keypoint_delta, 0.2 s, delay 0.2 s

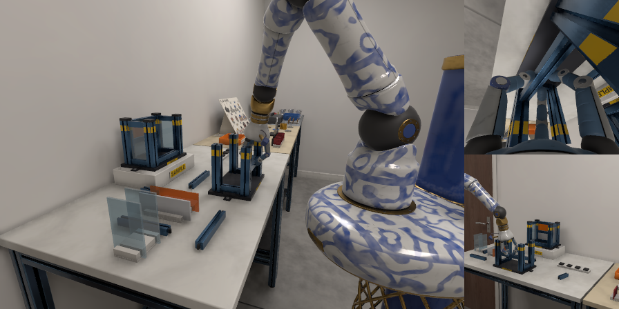R 72 254 804, -11 98 19, -93 -17 31, 26, tips 0 -20 147, 18 11 145, -19 12 146. Base. Camera 355, 0 28 96, 100 -1 0

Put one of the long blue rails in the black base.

R501555500486497506514502496t500516493i494490496m505490497 B500500500
